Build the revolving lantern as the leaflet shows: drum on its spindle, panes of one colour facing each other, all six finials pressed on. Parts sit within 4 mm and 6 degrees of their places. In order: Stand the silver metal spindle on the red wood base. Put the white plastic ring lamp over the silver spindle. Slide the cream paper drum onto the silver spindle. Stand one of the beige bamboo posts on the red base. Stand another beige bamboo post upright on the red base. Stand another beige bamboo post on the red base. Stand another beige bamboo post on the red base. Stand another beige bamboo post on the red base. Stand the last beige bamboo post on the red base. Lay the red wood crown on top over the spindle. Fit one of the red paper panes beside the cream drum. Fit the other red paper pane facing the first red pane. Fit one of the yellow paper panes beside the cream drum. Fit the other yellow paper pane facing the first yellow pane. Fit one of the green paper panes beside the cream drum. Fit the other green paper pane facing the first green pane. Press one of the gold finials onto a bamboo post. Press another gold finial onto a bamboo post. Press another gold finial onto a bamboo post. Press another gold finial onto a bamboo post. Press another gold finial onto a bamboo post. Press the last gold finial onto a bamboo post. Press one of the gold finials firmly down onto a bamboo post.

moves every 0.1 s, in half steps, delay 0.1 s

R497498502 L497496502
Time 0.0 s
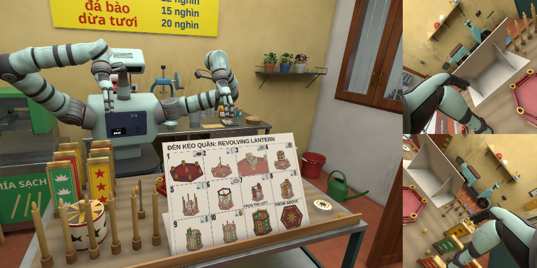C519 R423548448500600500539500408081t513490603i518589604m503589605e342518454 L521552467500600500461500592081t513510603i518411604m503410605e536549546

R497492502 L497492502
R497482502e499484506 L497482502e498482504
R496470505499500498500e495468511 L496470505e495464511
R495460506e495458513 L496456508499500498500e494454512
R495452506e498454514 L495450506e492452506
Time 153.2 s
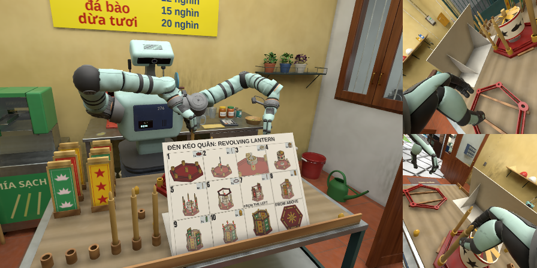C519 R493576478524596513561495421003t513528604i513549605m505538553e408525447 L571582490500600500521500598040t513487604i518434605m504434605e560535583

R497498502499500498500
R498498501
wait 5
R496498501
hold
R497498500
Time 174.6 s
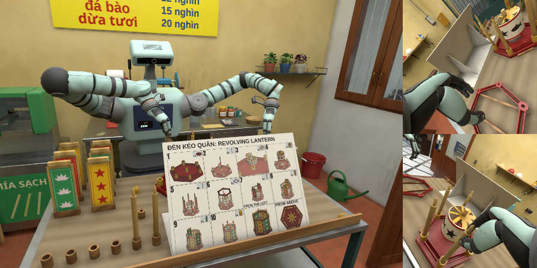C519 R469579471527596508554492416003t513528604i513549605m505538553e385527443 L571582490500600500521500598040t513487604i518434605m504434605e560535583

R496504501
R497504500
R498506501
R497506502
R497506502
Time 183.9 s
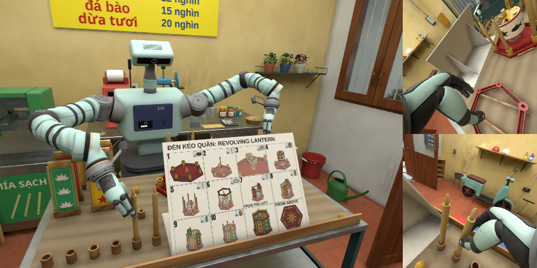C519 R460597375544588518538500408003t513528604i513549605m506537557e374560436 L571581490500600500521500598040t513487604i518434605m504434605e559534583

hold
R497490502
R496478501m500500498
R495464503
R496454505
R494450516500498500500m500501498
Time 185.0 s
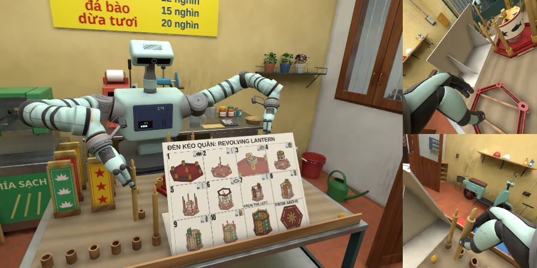C519 R457582389544588517542497409003t513528604i513549605m506538552e362551440 L571581490500600500521500598040t513487604i518434605m504434605e559534583

R504484578500492500500
R516488574500492500500
R529494572500492500500
R538498571502492499500
R545500566502492499500
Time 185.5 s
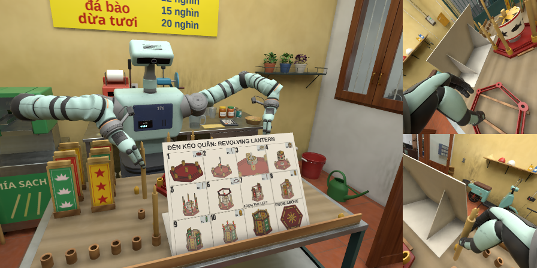C519 R461579409543588518548495412003t513528604i513549605m506538552e360548441 L571581490500600500521500598040t513487604i518434605m504434605e560535583

R548500561500494500500
R553500558500494500500e542488487
R560502553502494499500
R555508547502494499500t501508498i501493498
R544510535i501492498
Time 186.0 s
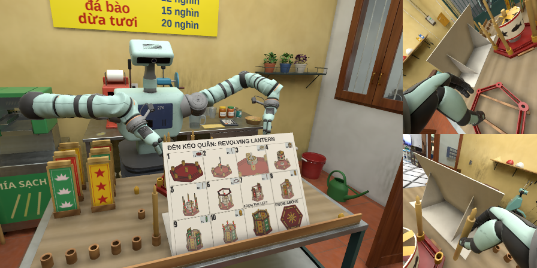C519 R477580426542588522553496415003t513528604i513549605m506538552e372546438 L571581490500600500521500598040t513487604i518434605m504434605e560534583

R528512522500498500500i501493498
R510518510t501504499i501495499m500500501
R498516501t501503499i501496499m500499502
Rm500499503
Rm500499503
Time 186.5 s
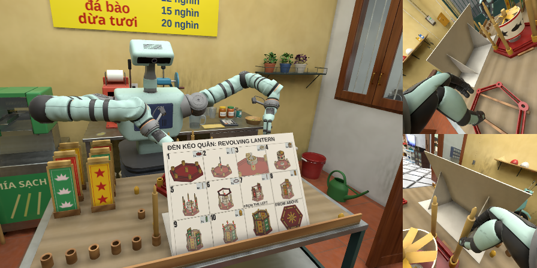C519 R482585429541588522554496416004t513528604i513550606m506537554e376548437 L571582490500600500521500598040t513487604i518434605m504434605e560534583

Rt500504499
hold
hold
hold
R498498501
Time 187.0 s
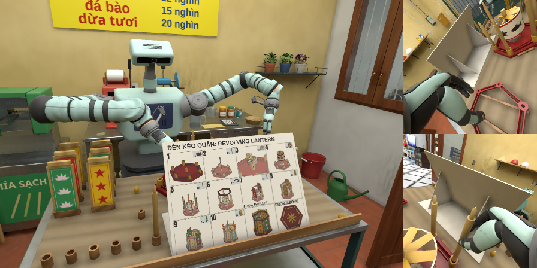C519 R482585429541588522554496416003t513527604i514550606m506537556e376548437 L571582490500600500521500598040t513487604i518434605m504434605e560534583

R500498500
R500500500
hold
R497502500
R497502500
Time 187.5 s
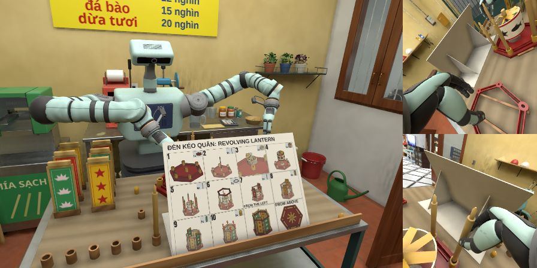C519 R483586429541588522554496416003t513527604i514550606m506537556e376549436 L571582490500600500521500598040t513487604i518434605m504434605e560534583

R497502500
R498504501
R498506504
R498506504
R497506502
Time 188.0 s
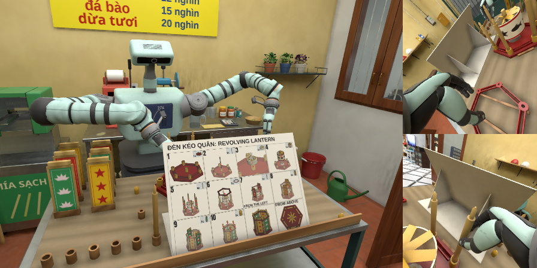C519 R483588429541588522554496416003t513527604i514550606m506537556e377550436 L571582490500600500521500598040t513487604i518434605m504434605e560534583

R497506502
R496506501
R496506501
R497506502
R497506502
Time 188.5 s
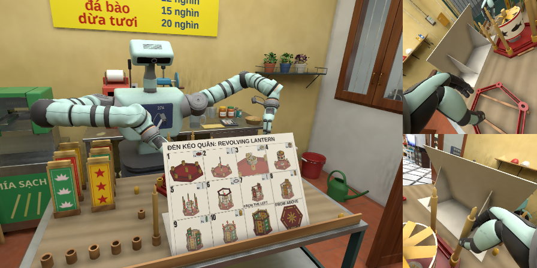C519 R483590429541588522554496416003t513527604i514550606m506537556e377551436 L571582490500600500521500598040t513487604i518434605m504434605e560534583

R497506502
R498506501
R497506500
R496506501
R497504502
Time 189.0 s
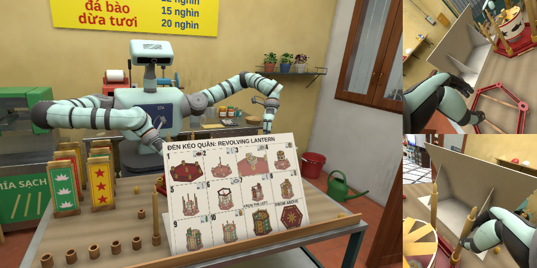C519 R483593429541588522554496416003t513527604i514550606m506537556e377553436 L571582490500600500521500598040t513487604i518434605m504434605e560534583

hold
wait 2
Rt501502499i500498499
Rt501500500i500499500
Rt500499500i500501500
Rt500498500i500502500
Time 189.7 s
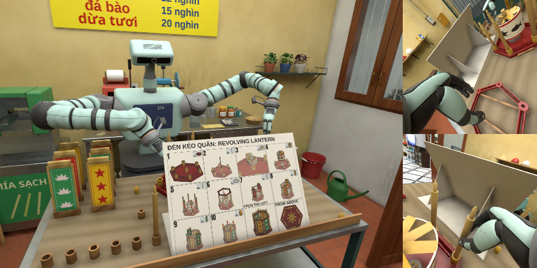C519 R483593429541588522554496416004t513527604i513551606m506537556e377553436 L571582490500600500521500598040t513487604i518434605m504434605e560534583

Rt500498500i500503500
Rt500497500i500503500
Rt500492500i500509500m500500502
Rt500493500
hold
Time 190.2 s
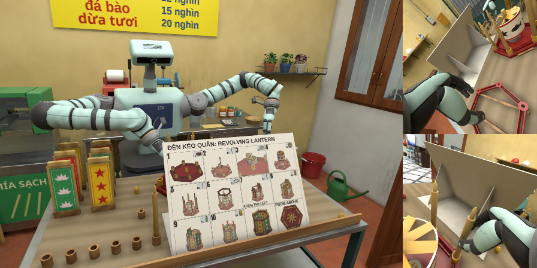C519 R483593429541588522554496416013t513521604i513557606m506537557e377553436 L571582490500600500521500598040t513487604i518434605m504434605e560534583

Ri499502500m500500504
Rm499500504
hold
hold
Rm500500501
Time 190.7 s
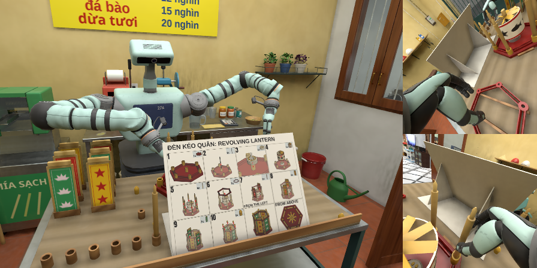C519 R483593429541588522554496416018t513518604i513561606m505536562e377553436 L571582490500600500521500598040t513487604i518434605m504434605e560534583

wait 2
R497484502
R497470502
R497456502
R496442501
R493430500
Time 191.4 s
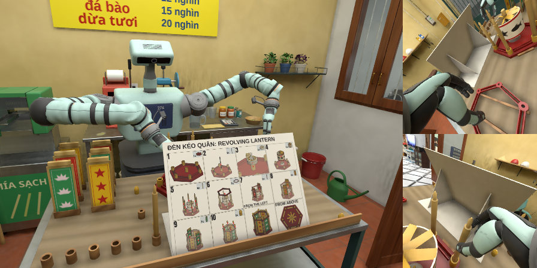C519 R482582429541588522554496416018t513518604i513561606m505536562e376548437 L571582490500600500521500598040t513487604i518434605m504434605e560534583

R489424498
R479436488
R464454477500502500500
R448472461502504499500
R435484450
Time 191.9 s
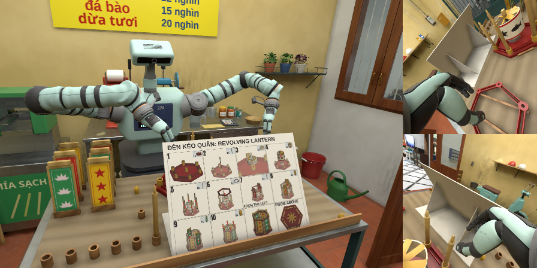C519 R475570424542588522553496415018t513518604i513561606m505536562e370542439 L571582490500600500521500598040t513487604i518434605m504434605e560534583

R431494448502502499500
R429498448504504499500
R427500449
R427498449502504499500
R429500448503504500500
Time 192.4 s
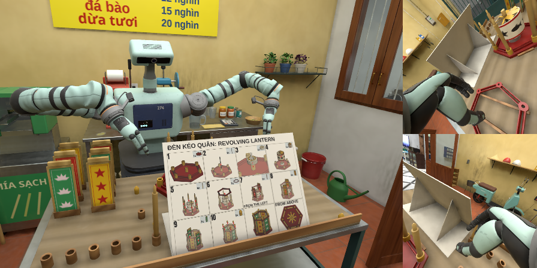C519 R456569408544587523550498414018t513518604i513561606m505536562e356544444 L571582490500600500521500598040t513487604i518434605m504434605e560534583

R436500445503504500500
R458502441
R486504442500502500500
R519506440
R546506440
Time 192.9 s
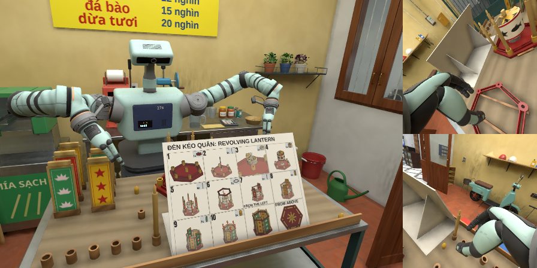C519 R451571390544586524549500413018t513518604i513561606m505536562e358547442 L571581490500600500521500598040t513487604i518434605m504434605e560534583

R560508440
R563512440
R557520452
R546526468
R530536484
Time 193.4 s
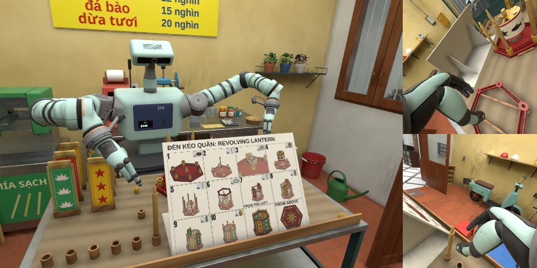C519 R465577377544587524549500413018t513518604i513561606m505536562e379551436 L571582490500600500521500598040t513487604i518434605m504434605e560534583

R515544497
R507540503
R505530504
R502514503
hold
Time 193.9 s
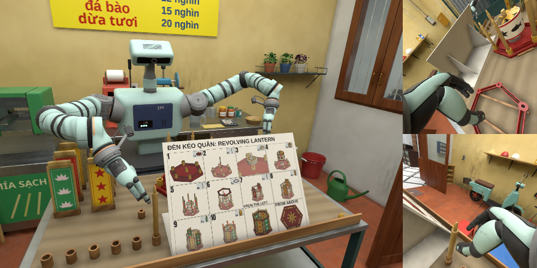C519 R468586376544587523548499412018t513518604i513561606m505536562e381556435 L571581490500600500521500598040t513487604i518434605m504434605e560534583

R498498504
hold
Rt500501500
R500504503
R503512505i500498500
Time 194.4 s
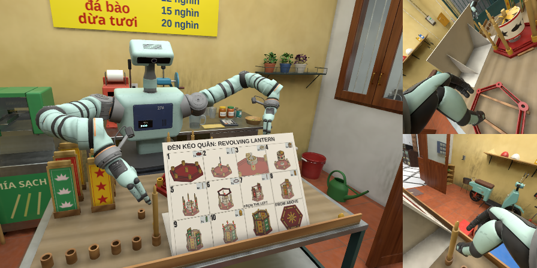C519 R468587377544587523548499412018t513518604i513561606m505536562e381557435 L571581490500600500521500598040t513487604i518434605m504434605e560534583

R506520508i500499500
R507526507i500498500
R510530507t500501500
R511528509t499500500
R509522509t500501500
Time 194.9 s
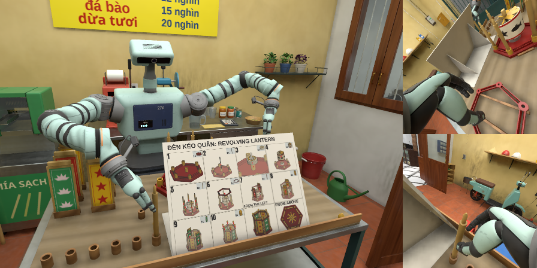C519 R471595378544587523548499412016t513519604i513559606m505536562e382560435 L571582490500600500521500598040t513487604i518434605m504434605e560534583

R503516508
R501506504t500501500
hold
hold
Rt500502500i500496500
Rt500508500i500494500
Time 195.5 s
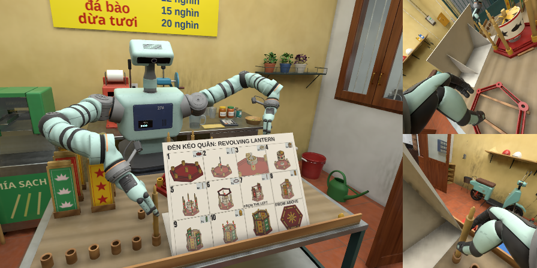C519 R472597379544587523548499412015t513520604i513558606m505536562e383561435 L571582490500600500521500598040t513487604i518434605m504434605e560534583

Rt500510500i500493500
Rt500504500i500493500
Rt500504500
Rt500502499i501495498
Rt500507498i501493497m500500498
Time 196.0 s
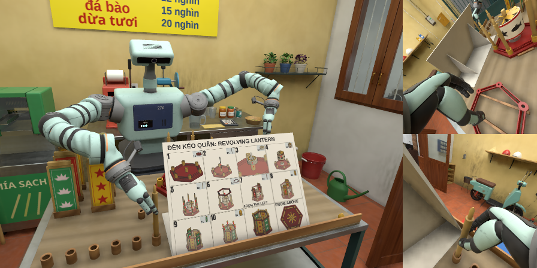C519 R472597379544587523548499412004t513527605i513551606m505536562e383561435 L571582490500600500521500598040t513487604i518434605m504434605e560534583

Rm500500497
hold
Rt501507498m500500497
Rt501505499i501496499
Rt500504499i500497499m500500497
hold
R497494502t500504499
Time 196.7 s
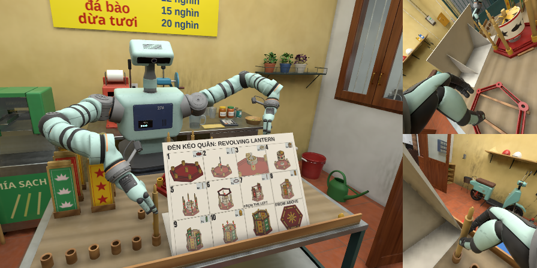C519 R472597379544587523548499412003t513528604i513550605m505537557e383561435 L571582490500600500521500598040t513487604i518434605m504434605e560534583

R497484502
R498472501
R498460504
R494450509
R476450522
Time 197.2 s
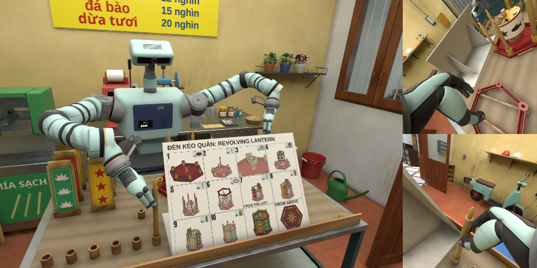C519 R472590379544587523548499412003t513528604i513550605m505537556e382557435 L571582490500600500521500598040t513487604i518434605m504434605e560534583

R458458534499500498500
R445468544498498497500t501504499
R438476551t501505499i501495499
R444482557499498498500t501506498i501494498m500500499
R455488561499496498500t501507498i501493498
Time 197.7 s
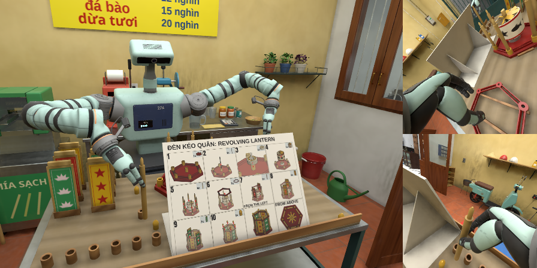C519 R460582390545586521548496413003t513528604i513550605m505537556e363552439 L571581490500600500521500598040t513487604i518434605m504434605e560534583

R475488569500496500500t501508498i501492498m500500498
R494490575500496500500t501509497
R504494578m500501498
R511498581503496500500t501509497i502491497
R513500584503496500500
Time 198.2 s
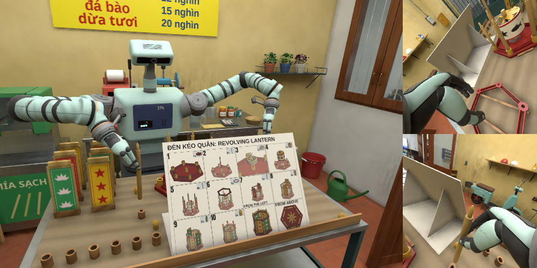C519 R456580411545587522551495414002t513529604i513550606m505538554e353549444 L571582490500600500521500598040t513487604i518434605m504434605e560534583

R514500586501496502500
R514500586500496500500
R515500583
R518500581502496499500
R519502579
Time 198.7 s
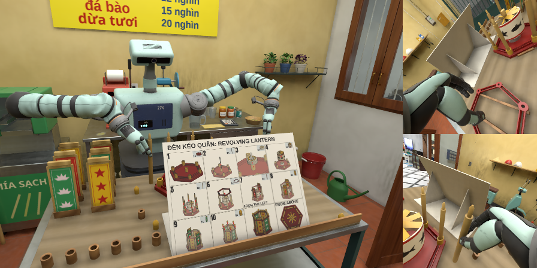C519 R460580432545587522552495415002t513529604i514549605m505538554e354547444 L571581490500600500521500598040t513487604i518434605m504434605e560534583

R516504567
R511506551
R505514528t501507498i501492497m500500499
R501518512501498502500t501504499i500495499
R498512504t501503499i500497499m500499501
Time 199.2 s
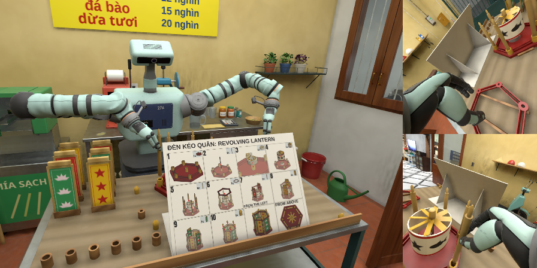C519 R464584446544587524554496416002t514529604i514549605m505538553e358548442 L571582490500600500521500598040t513487604i518434605m504434605e560534583

Rm500499503
Rt500503499
Ri500496499
hold
hold
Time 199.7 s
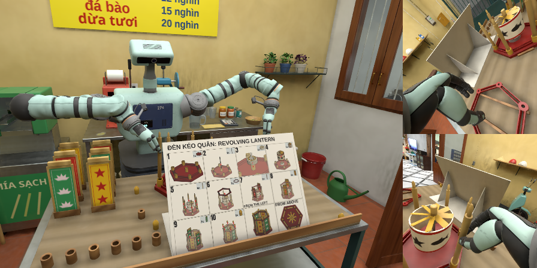C519 R463585446544587524554496416002t514529604i513550605m505537556e358548442 L571582490500600500521500598040t513487604i518434605m504434605e560534583

R499498498
R500500497
R499502498
R498502501499500498500
R498502504
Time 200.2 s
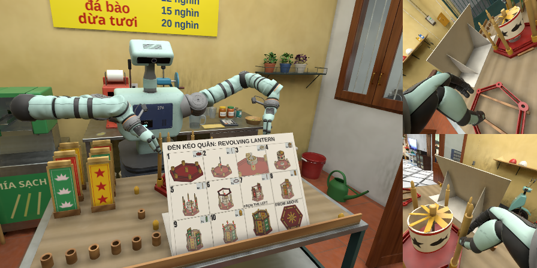C519 R464586445544587524554496416002t514529604i513550606m505537556e358549442 L571582490500600500521500598040t513487604i518434605m504434605e560534583

R498502504
R497504502
R497504502
R495504503
R494504502
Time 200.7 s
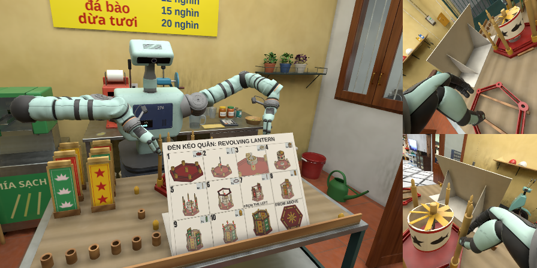C519 R464587446544586524554495416002t514529604i513550606m505537556e358550441 L571582490500600500521500598040t513487604i518434605m504434605e560534583

R496504501
R496504501
R497506502
R497506502
R497506502e500498500
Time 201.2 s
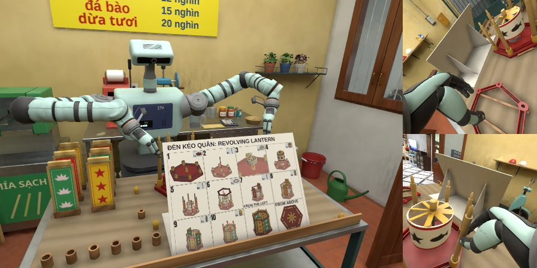C519 R463589446544586524554495416002t514529604i513550606m505537556e357551441 L571582490500600500521500598040t513487604i518434605m504434605e560534583

R498506501
R498506501
R497508502
R497508502
R498506501
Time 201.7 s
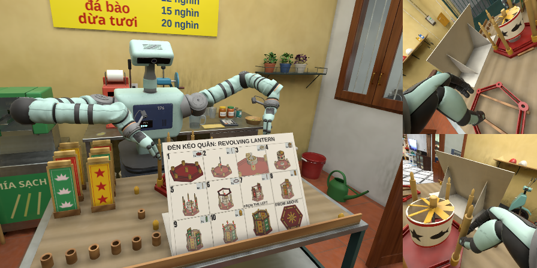C519 R463592446544586524554495416002t514529604i513550606m505537556e357552441 L571581490500600500521500598040t513487604i518434605m504434605e560534583

R497506500
R496506501
R497504502
Ri501497499m500500501
Rt500502500
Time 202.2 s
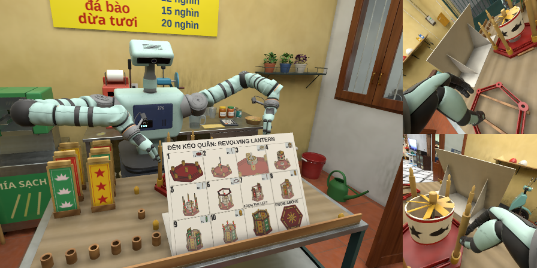C519 R463594445544586524554495416000t514530603i513548605m505537556e357553441 L571581490500600500521500598040t513487604i518434605m504434605e560534583

R498498501
hold
Rt500501500i500499500
Rt500500499i499500500
Rt500499500i500501500
Rt500498500i500502500
Rt500497500i500503500
Rt501496500i500503500
Rt500490500i499510500m500500502
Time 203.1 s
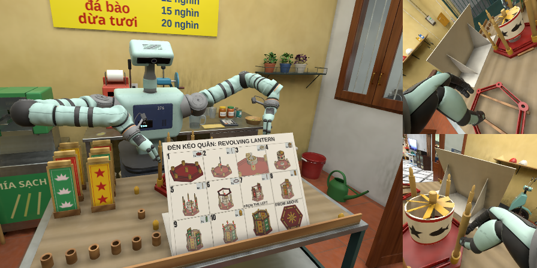C519 R463594445544587524554495416004t513528604i514551605m505537557e357553441 L571582490500600500521500598040t513487604i518434605m504434605e560534583

Rt500492501
Rt499493501i499508500
Rm500500502
hold
Rt500499500m500500502
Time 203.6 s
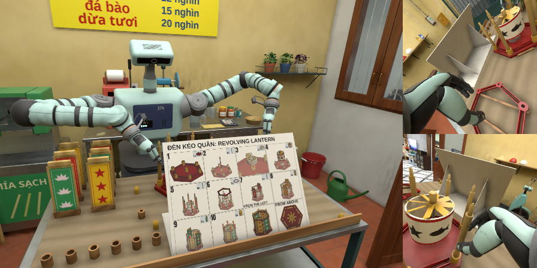C519 R463594445544587524554495416017t513519605i513560605m505537560e357553441 L571582490500600500521500598040t513487604i518434605m504434605e560534583

R498492501m500500502
R497482502
R496470501m500500502
R494458499
R493446500
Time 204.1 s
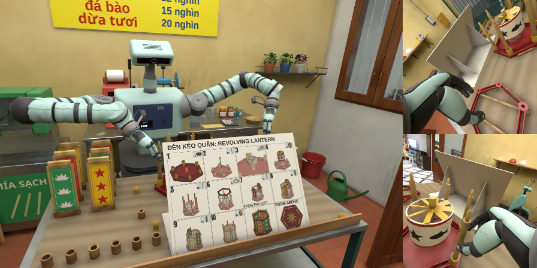C519 R463588445544587524554495416018t513519604i513561605m505537562e357550442 L571582490500600500521500598040t513487604i518434605m504434605e560534583

R494434502
R494428502
R493428500498498501500
R498434504496496505500
R505442511494492509500
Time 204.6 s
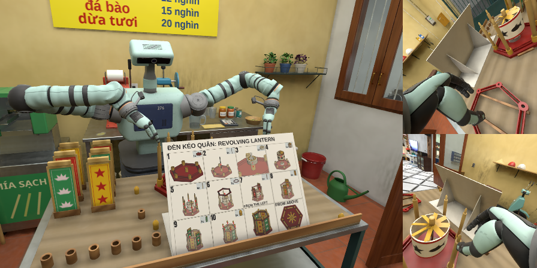C519 R462570445542588523555495417018t513519604i513561605m505537562e356540445 L571581490500600500521500598040t513487604i518434605m504434605e560534583

R514452520492488513500
R519460523487484516500
R521464527486482518500
R521466529487482519500
R520468532487482519500
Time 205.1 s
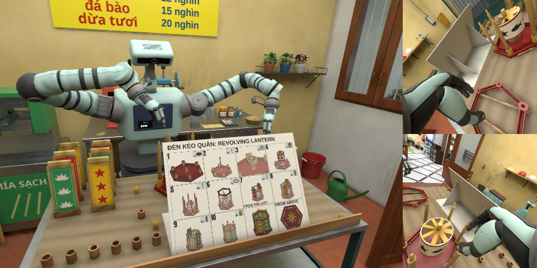C519 R467560451525595517568496427018t513519604i513561605m505537562e367530444 L571582490500600500521500598040t513487604i518434605m504434605e560534583

R520470532486482518500
R520470528486484518500
R516474526489486515500
R511480522491488511500
R506484515493492507500
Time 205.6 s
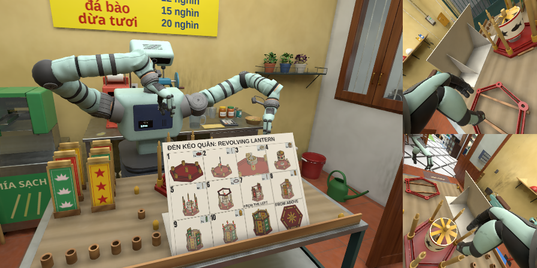C519 R471553459508599508578499438018t513519604i513561605m505537562e379520447 L571582490500600500521500598040t513487604i518434605m504434605e560534583

R501490509496496505500
R498494504498498501500
hold
hold
B500501500
